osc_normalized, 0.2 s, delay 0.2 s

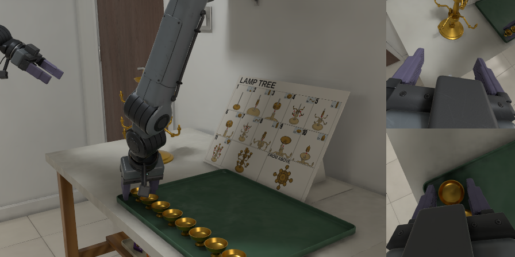R 73 -188 28, 44 37 -82, 65 -76 0, 58. L 309 238 275, 24 -77 -59, -95 -30 0, 94. Base. Camera -828 -702 450, 90 36 -25, 37 -93 -2

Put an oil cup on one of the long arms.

[0.000, 0.000, 0.000, 0.000, 0.000, 0.000, 0.63, 0.000, 0.000, 0.000, 0.000, 0.000, 0.000, -1.00, 0.000, 0.000, 0.000]
